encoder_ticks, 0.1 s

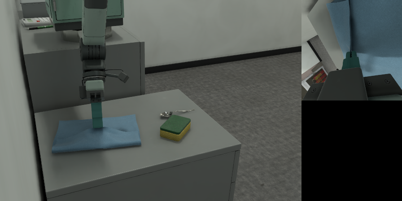R joints -1 88 -3 110 6 -50 99, 416 -65 47, 52 -11 -85, -83 18 -53, 2. Camera 1231 -220 524, -83 33 -44, 37 93 0
2035,3049,2018,3303,2121,1482,3170,2

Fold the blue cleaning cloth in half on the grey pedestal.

2030,3067,2030,3358,2130,1408,3170,0
